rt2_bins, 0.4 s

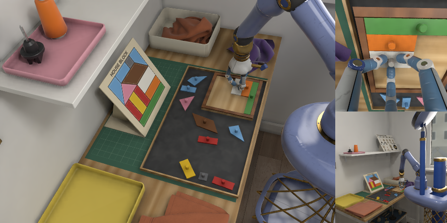R 473 -138 40, 0 0 -100, 31 95 0, 20, tips 0 -17 146, 17 10 147, -15 8 146. Base. Camera 134 822 1092, 38 -51 -77, -85 -52 -8

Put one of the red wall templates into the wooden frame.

0 127 130 148 128 128 128 218 128 127 128 127 127 127 128 128 128 128 128 128
